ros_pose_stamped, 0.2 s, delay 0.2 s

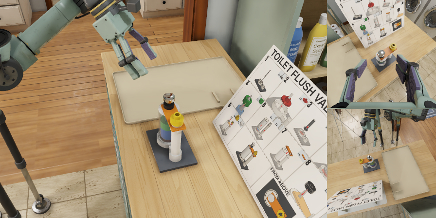R 640 -277 1131, 50 -35 -79, -57 -82 0, 75. Base. Camera 513 -931 1565, 19 72 -66, 97 -25 1
pose: {position: {x: 0.6398, y: -0.2774, z: 1.1306}, orientation: {x: 0.903, y: -0.282, z: 0.309, w: 0.098}}
gripper: {position: 0.0752}
base: {forward: 0.0000, left: 0.0000, turn_left: 0.000}

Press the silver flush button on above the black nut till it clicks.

pose: {position: {x: 0.6354, y: -0.2738, z: 1.1378}, orientation: {x: 0.904, y: -0.281, z: 0.307, w: 0.097}}
gripper: {position: 0.0755}
base: {forward: 0.0001, left: -0.0001, turn_left: 0.000}
